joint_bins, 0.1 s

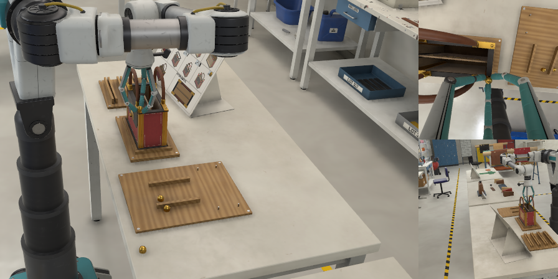R joints 93 19 -102 117 -93 79 40, 316 40 160, 0 0 -100, -53 -85 0, 16, tips 0 -14 199, 13 7 200, -13 7 200. Torso joints 477. Base. Camera -138 -1256 909, 41 75 -53, 90 -43 8

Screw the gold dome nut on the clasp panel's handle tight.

127 128 129 128 128 129 167 0 128 131 127 124 125 126 132 125 126 128 128 128 128
